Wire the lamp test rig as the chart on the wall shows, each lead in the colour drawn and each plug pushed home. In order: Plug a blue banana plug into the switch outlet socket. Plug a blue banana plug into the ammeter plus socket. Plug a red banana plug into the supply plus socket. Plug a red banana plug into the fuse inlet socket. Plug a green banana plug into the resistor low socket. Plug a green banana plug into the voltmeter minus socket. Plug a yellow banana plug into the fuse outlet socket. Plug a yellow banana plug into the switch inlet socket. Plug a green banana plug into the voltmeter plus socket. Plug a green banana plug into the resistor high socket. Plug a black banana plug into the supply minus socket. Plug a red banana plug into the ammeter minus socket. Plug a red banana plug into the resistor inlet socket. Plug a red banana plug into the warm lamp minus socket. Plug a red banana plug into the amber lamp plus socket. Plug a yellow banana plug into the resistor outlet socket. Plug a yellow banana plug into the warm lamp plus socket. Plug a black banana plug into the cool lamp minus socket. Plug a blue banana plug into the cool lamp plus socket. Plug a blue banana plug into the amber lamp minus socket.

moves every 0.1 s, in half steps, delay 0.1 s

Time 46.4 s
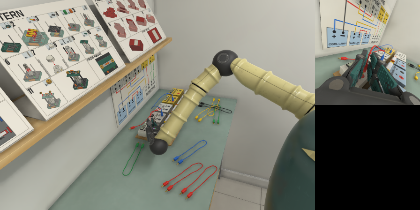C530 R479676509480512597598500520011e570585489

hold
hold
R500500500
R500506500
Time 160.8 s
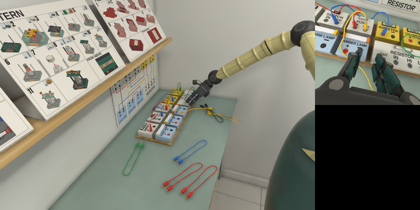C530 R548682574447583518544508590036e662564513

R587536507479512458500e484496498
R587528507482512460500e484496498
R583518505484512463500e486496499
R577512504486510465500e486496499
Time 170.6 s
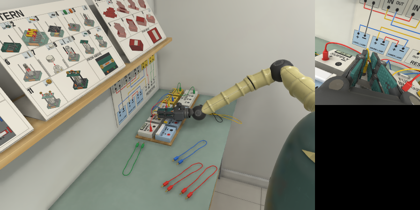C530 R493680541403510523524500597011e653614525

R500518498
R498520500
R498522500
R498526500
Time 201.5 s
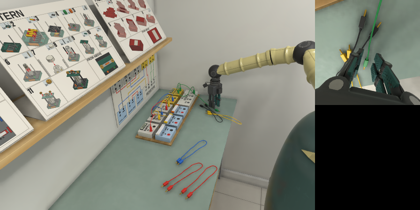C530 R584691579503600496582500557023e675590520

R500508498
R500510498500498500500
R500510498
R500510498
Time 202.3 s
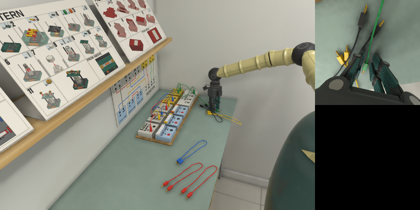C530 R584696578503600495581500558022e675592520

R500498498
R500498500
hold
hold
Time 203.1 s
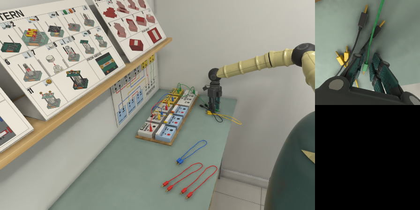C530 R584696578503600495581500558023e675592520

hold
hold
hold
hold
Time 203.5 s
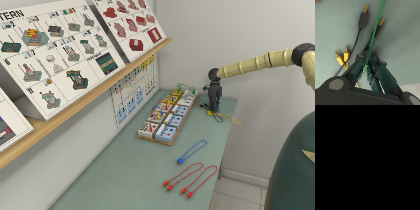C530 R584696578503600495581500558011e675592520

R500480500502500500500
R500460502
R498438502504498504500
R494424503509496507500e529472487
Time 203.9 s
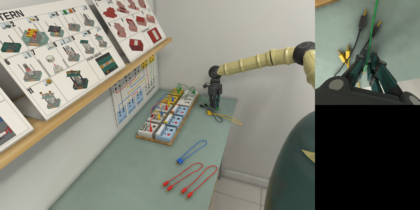C530 R584691579503600497581500558011e676590520

R485418508517492512500e539474484
R477420514526488519500e546478483
R468424521533486527500e556488482
R465430526538484534500
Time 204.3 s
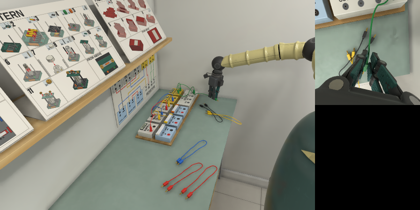C530 R580673582490599512577500564011e684584516

R461444530540482538500
R457454535538480540500
R458466537536480540500
R462474538537482542500e546540493
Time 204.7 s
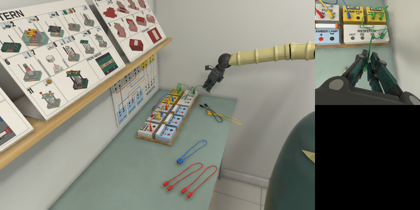C530 R570661590457582537566500575011e698587513

R464482538537482544500e544552495
R468490540535480547500
R468498540531480549500
R468506540531480549500
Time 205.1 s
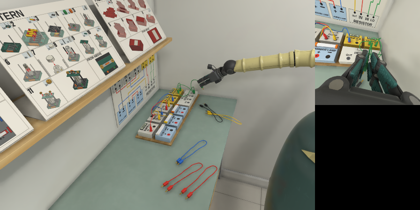C530 R563658598432556546556500583011e703595512

R472514539529482547500
R476526539525482546500
R478542539520486540500
R479556534516490533500e454570523
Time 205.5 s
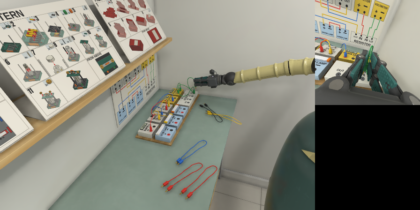C530 R557662606412521543544500590011e700604515

R486564524510494521500e464574518
R495564513505496512500
R500550504
R500532500
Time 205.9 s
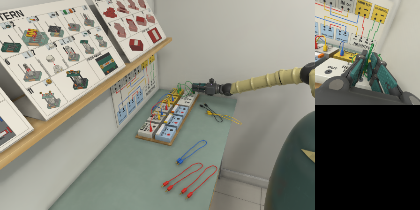C530 R555675611408506539539500592011e692617519

R500514498
R500504498
hold
hold
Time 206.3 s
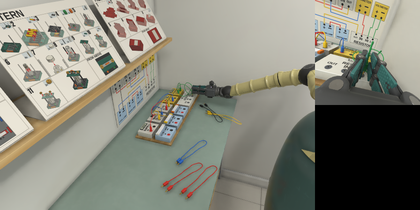C530 R555678611408506540540500592011e690619520

hold
R498500496
R498502496
R498502496
R498502498
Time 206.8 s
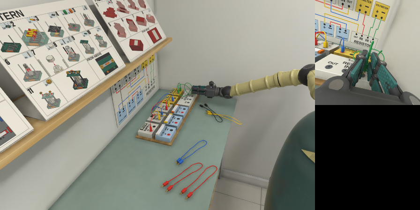C530 R554678610408506539540500592011e690620520

R498502498
R500502498
R500504498
R500504498
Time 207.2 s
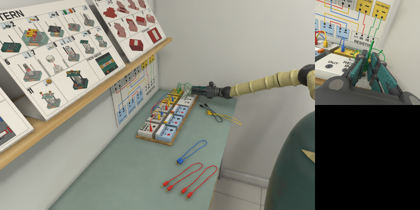C530 R554679610408506539540500592011e690620520

R500504498
R500506498
R498510496
R498512496
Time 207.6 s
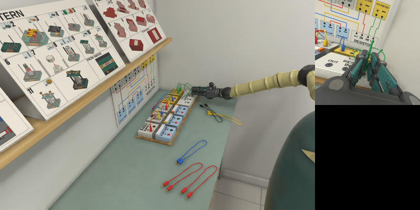C530 R554680610408505540540500592011e689621520

R500512496
R500512496
R500514496
R498516496
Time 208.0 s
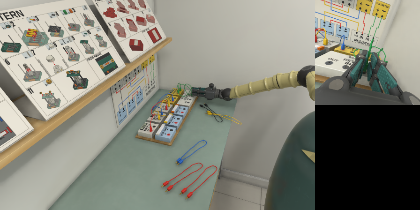C530 R554682610408505540540500592011e689622520

R498516496
R498514496
R498516496
R498518496
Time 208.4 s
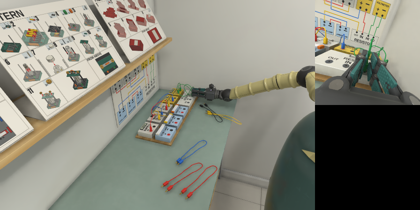C530 R554683610408504540540500592011e689622520

R498502498498500498500
hold
hold
hold
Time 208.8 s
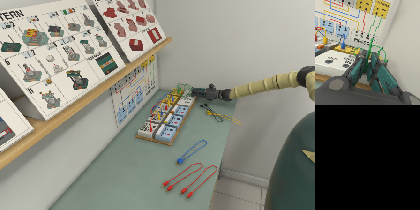C530 R554682610409505540540500592011e689622520

hold
hold
R498500500500500500500
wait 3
R498500498500500500515
R498500498500500500511
hold
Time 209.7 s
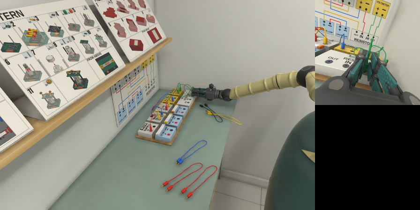C530 R554683610409505540540500592022e689622520

hold
R502498498
R506498495
R513496491
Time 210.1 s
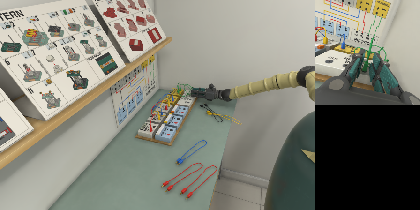C530 R554683610409505540540500592022e689622520

R525490485
R538482482500498498500
R550472477497498492500
R550464477495500486508e564468475
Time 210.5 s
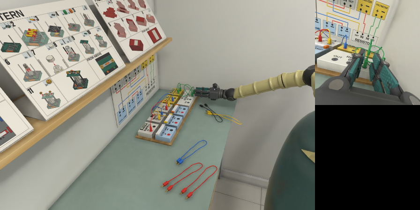C530 R561680607408507540540500592022e695620518

R536456482492500483500e556470476
R521452488492498481500e536460482
R513452493492498483506e519448488
R509458493492500485500e503440494
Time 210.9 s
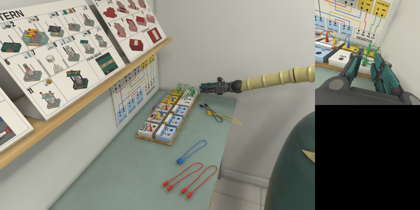C530 R569671603410520539540500592033e707613513

R506466495494500485500e491428495
R502468496494500485500e479418496
R502468498494500485500e470412497
R502472498495500486500
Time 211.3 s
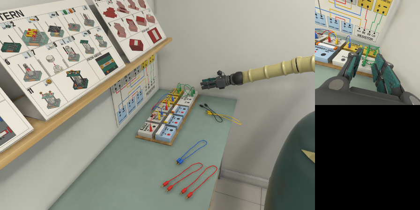C530 R570663603413533538540500592036e705594511

R502476498495500486500
R500486500
R498492500
hold
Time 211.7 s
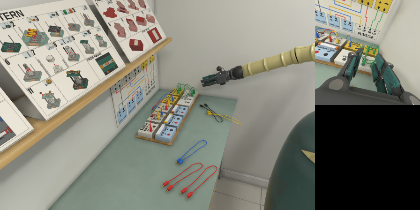C530 R571659602416539537540500592036e701583510

hold
hold
hold
R498498498
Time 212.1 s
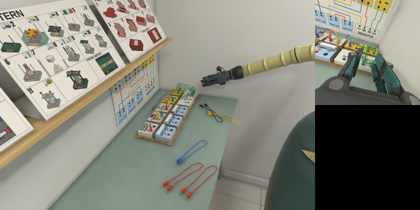C530 R571659603416539537540500592036e701583510

R498498498
hold
hold
hold
R498498498498500500500
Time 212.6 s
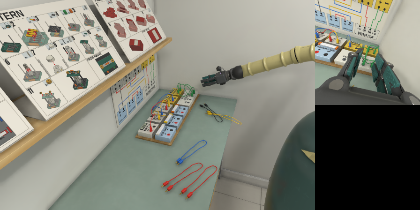C530 R571659602416539537540500592036e700583510

R498500500494502501500
R496502502490508501500
R495506507486512501500
R495508509482516504500
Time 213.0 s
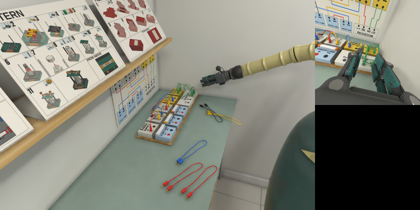C530 R570660603417540538543505590036e699582511

R495510509477520506500
R495512511471522507500
R493514513469526507500
R493520513465532508500
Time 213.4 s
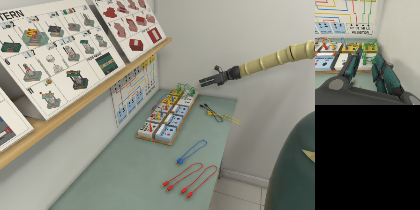C530 R569663606421544542556525579036e694579511

R495524513461536510500
R497524514457540511500
R499528512455544511500
R499528508453548511500
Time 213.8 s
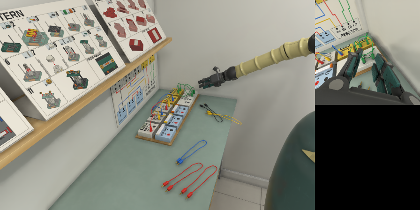C530 R569668609430553548571551549036e686575513

R503532506453552511500
R504530504453554513500
R508534501451558513500e444476500
R508532497453560513500e438472499
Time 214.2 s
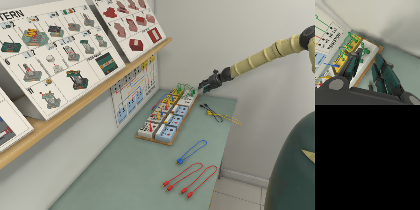C530 R570676611444565551574567496036e675570513

R507532489453562513500e437474497
R508530485455566513500
R510530481457566511500e435476493
R508526477459566510500e439478492
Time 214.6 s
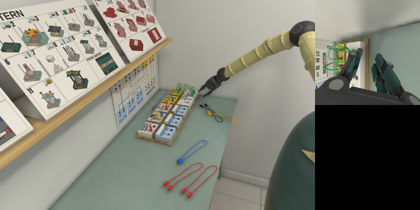C530 R572683608461578549551563441036e662564512

R507524473461568510500e439482492
R505520471463568510500e439482490
R501516468465566510500e438482488
R498514464469564509500
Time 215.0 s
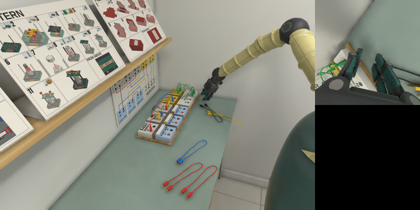C530 R573688603477589540506542409036e649560510

R496510462471562507500
R496508462473560507500e446488486
R492504465477556506500e446486484
R488502465478552504500e452490487
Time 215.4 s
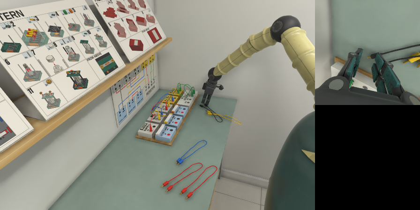C530 R573691595487595528460521411036e637557507

R488500467480548504500e459492488
R489500471482542504500e463494488
R487498473484538504500e469494489
R487498475486534501500e473496491
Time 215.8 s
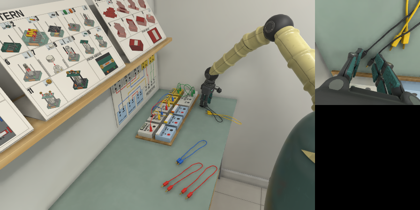C530 R570691588492598518430507429036e627554504

R490498479488528501500e477498492
R490498483490522503500e481498494
R493498489494516503500
R495498492496510500500
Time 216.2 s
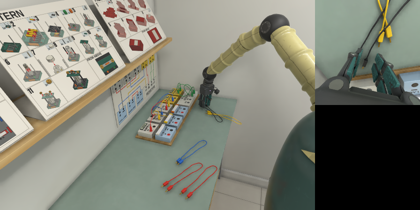C530 R568691583493599511416500445036e621553502

hold
R500498498
hold
hold
hold
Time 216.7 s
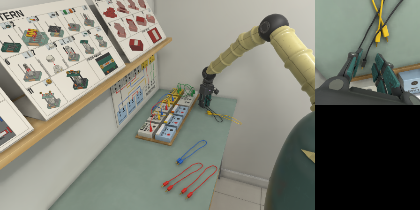C530 R567691583493599510415500447036e621553502

hold
R500500500
R502500500
R502500500
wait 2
R498500500500500500486
R498502502498500498500
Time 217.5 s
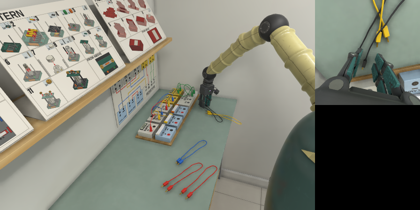C530 R568691583493599510416500447036e621553502

R498506502
R498508502496502498500
R498510500
R500510498498500498500
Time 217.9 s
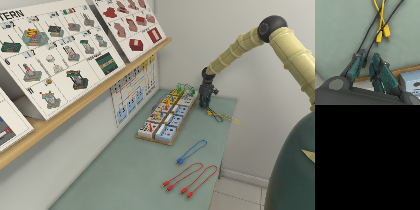C530 R568692584495600508415500447022e620556503

R500510498
R498508500
R498510500
R500510500
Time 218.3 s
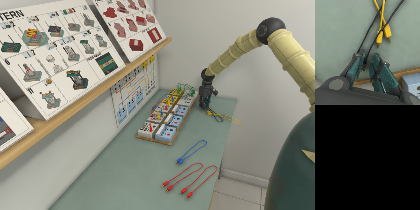C530 R567695584495600507415500447022e619558504

R500512500
R500512498
R500510498
R500500498
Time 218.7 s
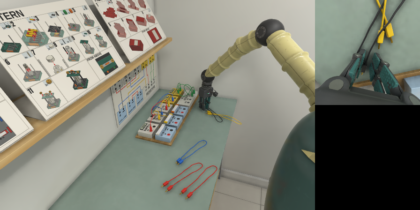C530 R567697584495600507415500447022e619559505

hold
hold
hold
hold
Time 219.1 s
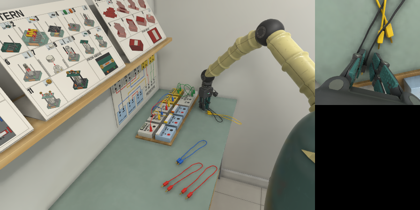C530 R567697584495600507415500447022e619559505

hold
R500500498500500500490
R500498498500500500490
R500498498500500500478
hold
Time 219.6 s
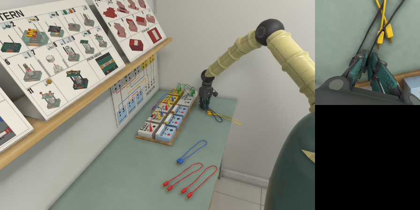C530 R567697584495600507415500447012e619559504

hold
hold
hold
hold
R500482500
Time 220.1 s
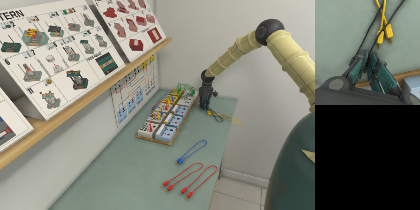C530 R567697584495600507415500447011e619559504

R502460498
R501432492496504498500
R498408484491508495500
R498388466483514490500
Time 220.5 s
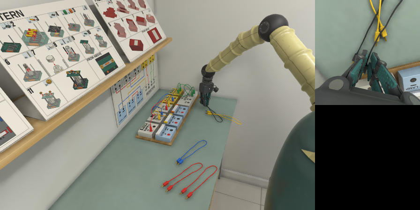C530 R568686583496600505414499449011e621554502

R497378448474520485500
R492380426464526484500
R487388413458530482500
R484404405452532485500
